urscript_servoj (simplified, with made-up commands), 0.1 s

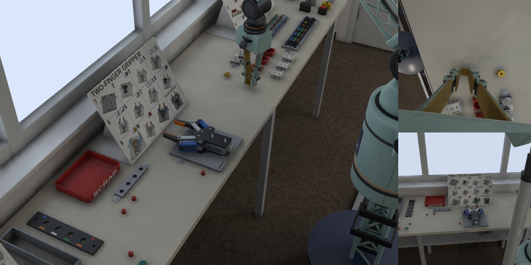R joints 16 47 123 0 11 -85, 642 -171 841, 0 0 -100, 94 -34 0, 23. Torso joints 192. Base. Camera -1 1554 2105, 35 -68 -65, -89 -46 0
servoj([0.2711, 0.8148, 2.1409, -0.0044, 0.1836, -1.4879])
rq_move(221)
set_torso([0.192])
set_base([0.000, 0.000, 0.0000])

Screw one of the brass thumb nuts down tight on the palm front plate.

servoj([0.2348, 0.7744, 2.1609, -0.0036, 0.2039, -1.5595])
rq_move(255)
set_base([0.000, 0.000, 0.0001])
